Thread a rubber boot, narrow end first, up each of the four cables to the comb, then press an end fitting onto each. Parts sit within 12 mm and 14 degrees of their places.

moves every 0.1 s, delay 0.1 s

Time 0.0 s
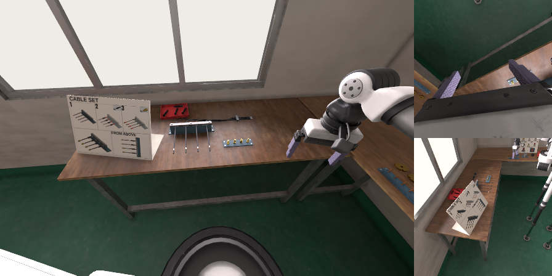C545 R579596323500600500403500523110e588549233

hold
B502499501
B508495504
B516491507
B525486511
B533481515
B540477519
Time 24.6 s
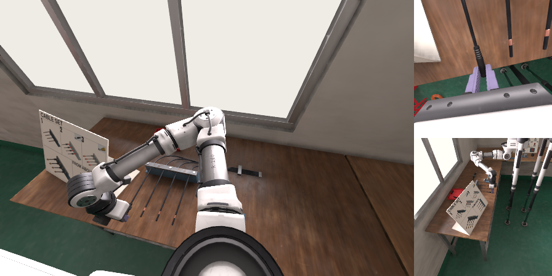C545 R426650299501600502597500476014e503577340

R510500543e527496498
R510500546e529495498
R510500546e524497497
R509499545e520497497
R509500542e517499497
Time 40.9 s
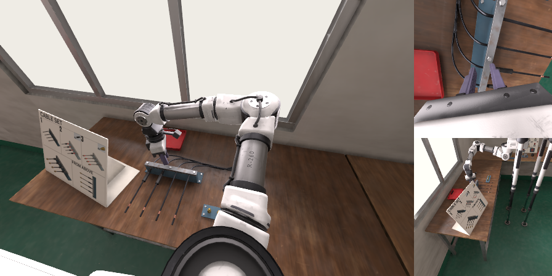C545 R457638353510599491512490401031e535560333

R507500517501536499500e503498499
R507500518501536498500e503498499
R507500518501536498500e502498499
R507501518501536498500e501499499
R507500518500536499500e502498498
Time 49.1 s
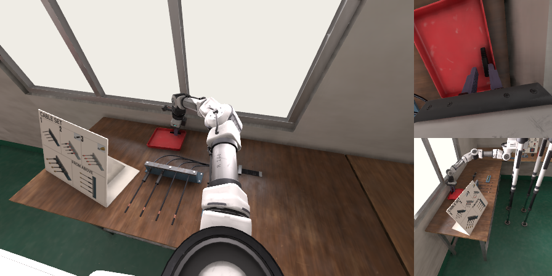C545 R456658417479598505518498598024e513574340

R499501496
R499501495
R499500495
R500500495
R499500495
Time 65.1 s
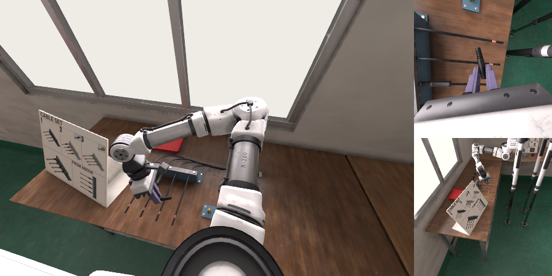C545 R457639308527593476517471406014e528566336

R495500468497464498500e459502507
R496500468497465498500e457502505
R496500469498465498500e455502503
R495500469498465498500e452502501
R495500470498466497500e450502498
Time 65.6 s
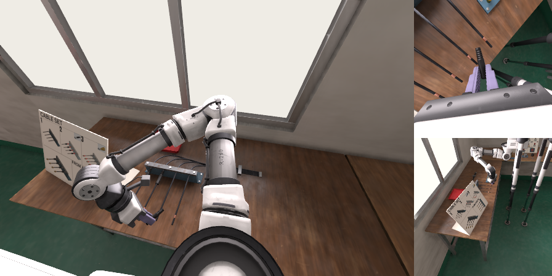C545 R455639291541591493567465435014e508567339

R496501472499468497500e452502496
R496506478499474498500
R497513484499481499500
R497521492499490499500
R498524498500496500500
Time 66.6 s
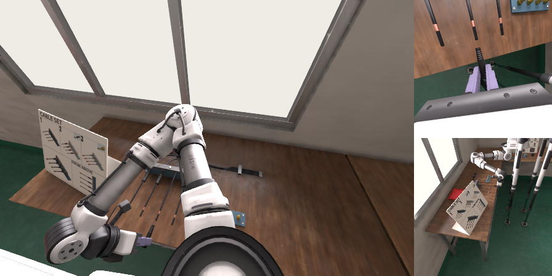C545 R452648280542590514590461479014e485573338

hold
hold
R500500501
R501501502
R502501503
R502501504
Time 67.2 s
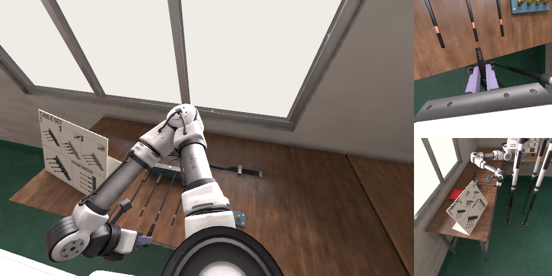C545 R453649281542590514590461479014e485573338

R502500504
R502500505
R502500505e504495500
R501500506
R501500506
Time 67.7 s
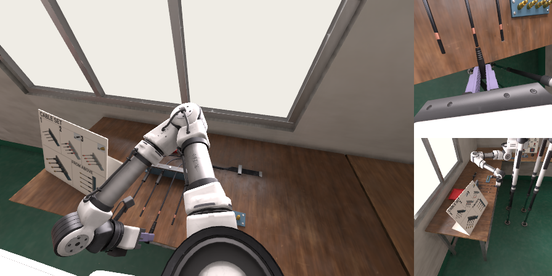C545 R454649283542589514590461479014e488572339

R501500505
R502500505
R502500506
hold
R500500502
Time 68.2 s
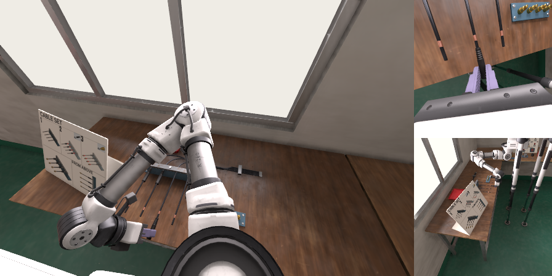C545 R454649286542590514590461479014e491571339

hold
R500500500
hold
R501500502
R502500509
R504500518
R505499525
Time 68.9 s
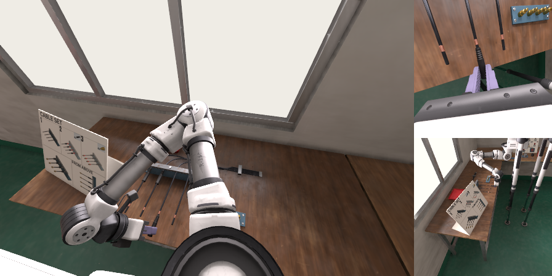C545 R455649288542590514590461479014e493571339

R506499530501499500500
R507498537e530489500
R510498544e535487499
R511498547e536488497
R512499547e533490496
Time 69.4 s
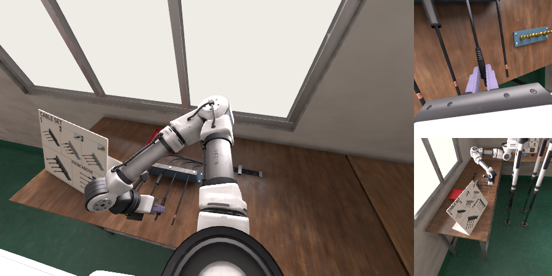C545 R459648307542589515590461480014e507568339

R511500545e529493496
R511499542e524494496
R509501535e517496496
R506501527
R504500518
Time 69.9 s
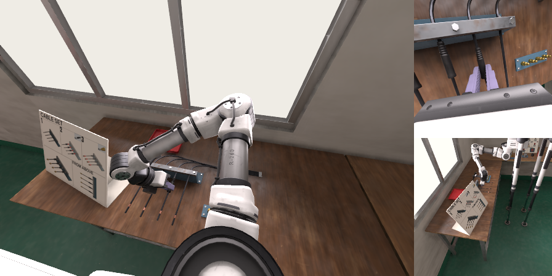C545 R464649327542589515590461480014e521564337

R502499512
hold
hold
hold
R500500500500500500516
hold
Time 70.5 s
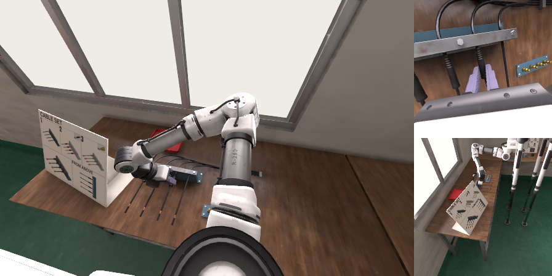C545 R465648331542589515590461480014e524564337

hold
hold
hold
hold
hold
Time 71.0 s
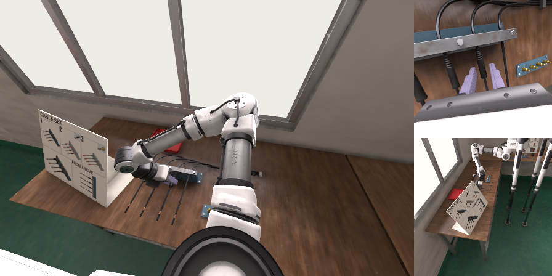C545 R465648331542590515590461480030e524564337

hold
R495489501
R490479502
R485473498
R484475490501500501500e488486499
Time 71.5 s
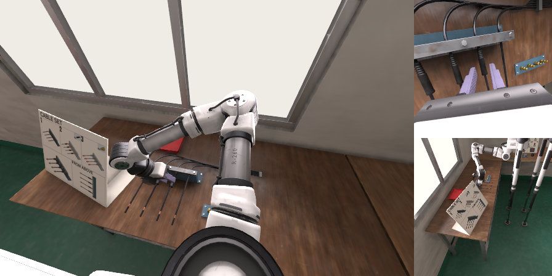C545 R463643332542590515590461480030e523562337

R484482479502500503500e486488500
R485491469503500504500e484494501
R484498457504500505500e477499503
R482501449505500506500e468501503
R479499444506500507500e460500502
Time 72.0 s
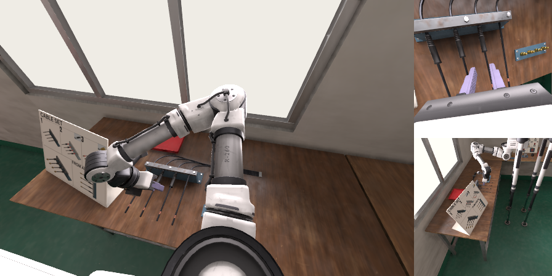C545 R454637317536591520592468478030e515558337

R479499443506500507500e452501500
R479499444505500506500e445501497
R479500444505499506500e439501493
R479500443505499506500e434501487
R479498443505499506500e431500480
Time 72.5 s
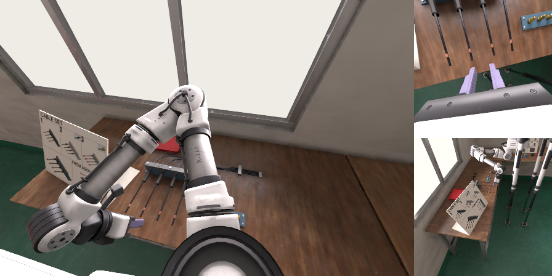C545 R443637288526592530595481476030e489558336

R478497443505499506500e429500473
R478499443506499506500e429500465
R478499444506499506500e432501458
R478498446505499506500e439500454
R482498454504499505500e451500458
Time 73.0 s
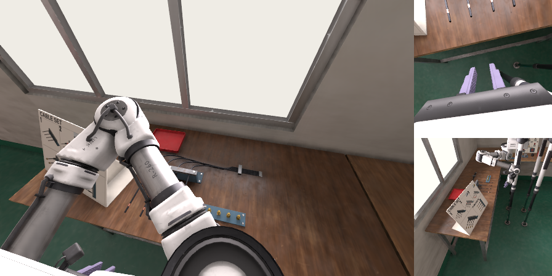C545 R432635260515590540597494477030e453557321

R488500463503499504500e464501465
R493500477e479501477
R495500488501500501500
R497500496
R498500498
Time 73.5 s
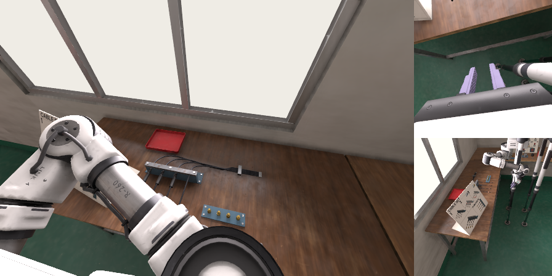C545 R427636246511589545597499477030e436558306

hold
hold
hold
B497501500
B490503500
R500500500 B479506500
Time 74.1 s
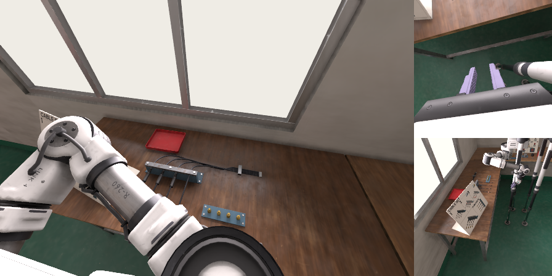C545 R426636245511589544597499477030e436558305

B467510500
B455513500
B446515500
B440517500
B436519499
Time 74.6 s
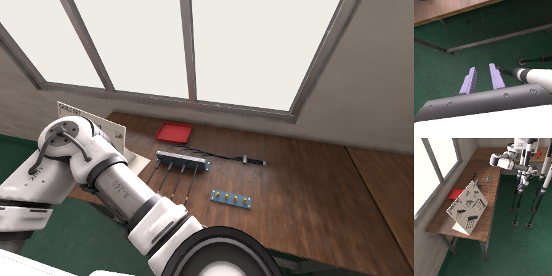C545 R427636246511589544597499478030e438558308

B433520499
B432519500
B434518500
B438518500
B445516499
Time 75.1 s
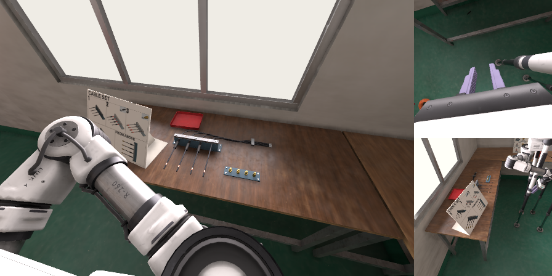C545 R427636246511589544597499477030e438559308

B453514500
B462511500
B472508500
B484504500
hold
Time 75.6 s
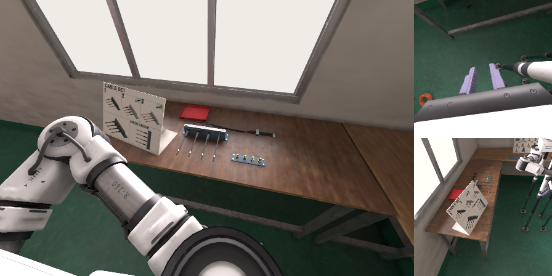C545 R427636246511589545597499477030e437559306

hold
hold
hold
hold
hold
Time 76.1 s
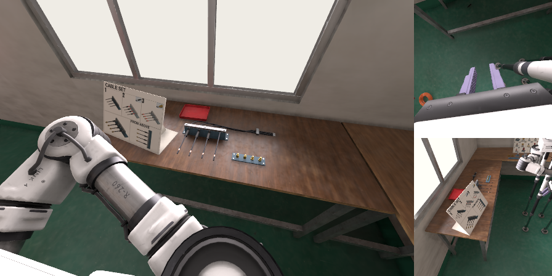C545 R427636246511589544597499477030e436558305

hold
R495500499495500501500
R489500498488500503500
R482501496481500504500
R478502495477500505500
R475501494475500506500e533524536
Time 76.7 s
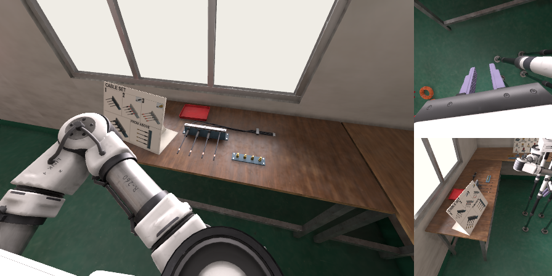C545 R424636245509593535597499478030e441561312

R474500494474500507500e534528532
R474499493474500507500e534532530
R475499494475500506500e531536524
R479499495479500505500e525531517
R485500496484500504500
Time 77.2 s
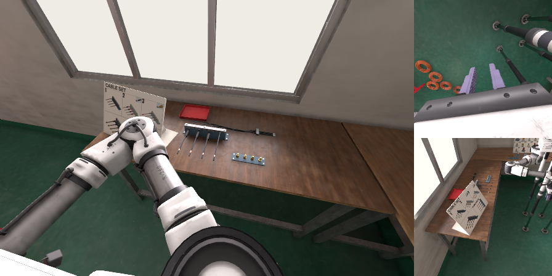C545 R410636242497599487598500478030e457577327

R490499497490500503500
R494499498494500502500
R497500498
R498500500499500500500
R499500500
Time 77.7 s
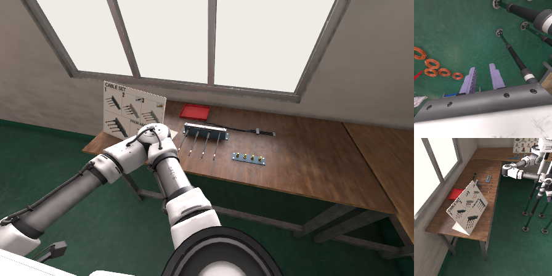C545 R405635240493595470598500478030e463584330

hold
R500500499
hold
hold
hold
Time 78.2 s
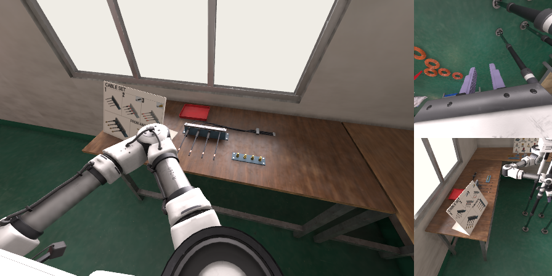C545 R405635240493595470598500478030e463584330

R505508511507500498500
R510516523515500497500
R516524534524500495500
R520528541530500493500e484468490
R522531546534500492500
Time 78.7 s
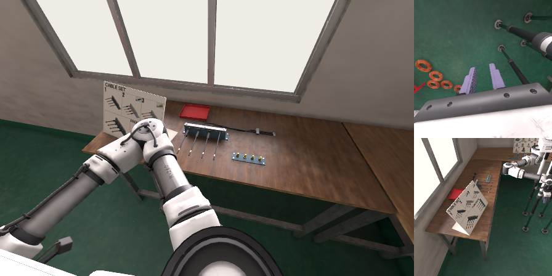C545 R409642250498600493598500478030e461579329

R522530548535500492500
R523530547535500492500
R523529546534500493500e469493476
R522528545534500493500e467501473
R521526545534500493500e467508471
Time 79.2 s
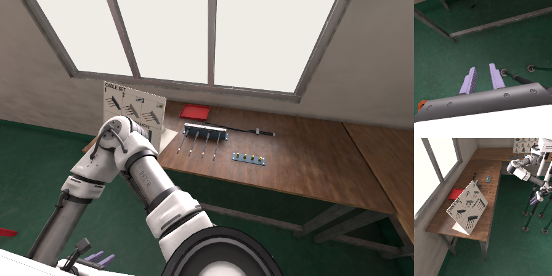C545 R421658274511586550598500478030e449571321

R519523538530500493500e467507468
R516517530524500495500e472505470
R510510518516500497500e482505481
R506507510509500498500e491508490
R503503505504500499500
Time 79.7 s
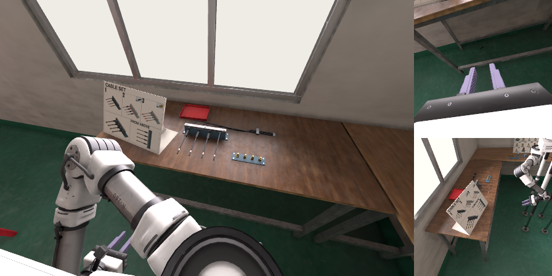C545 R428667289518557580598500478030e435573308

R502502503502500499500
hold
hold
hold
R500501500
R500504500
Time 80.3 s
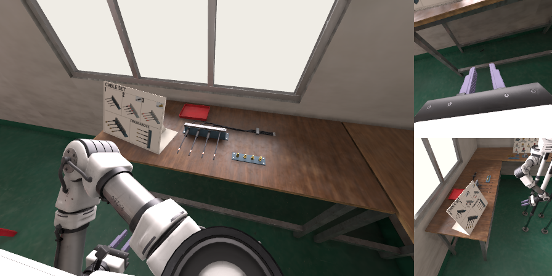C545 R429667290518555582598500478030e434573307

R500509500e500509500
R500514500e500514500
R500519500e500519500
R500522500e500522500
R500527500e500526500
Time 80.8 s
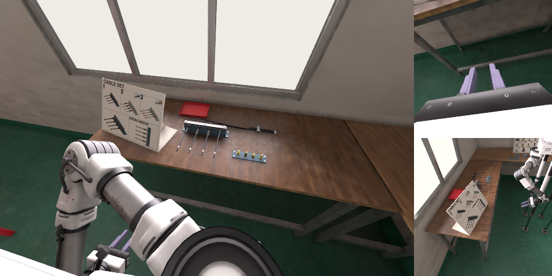C545 R429668290518555582598500478030e434573307

R500528500e500528499
R500527500e500527500
R500524499e500524500
R500524500e500524500
R500524500e500524500
